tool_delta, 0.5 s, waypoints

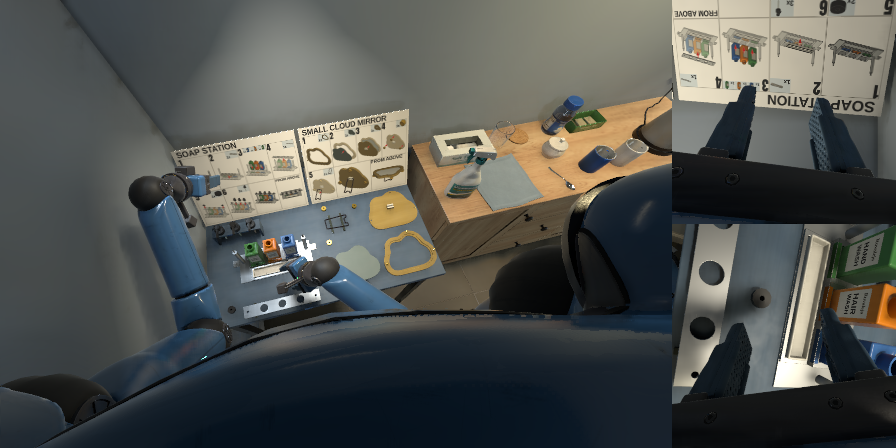R -145 845 239, -53 83 18, -53 -49 70, 62. L -367 625 456, 4 72 69, -100 0 5, 48. Base. Camera 951, 0 89 45, 100 0 0

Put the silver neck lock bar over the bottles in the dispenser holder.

R524440519528528567500 L500500501 B500500500
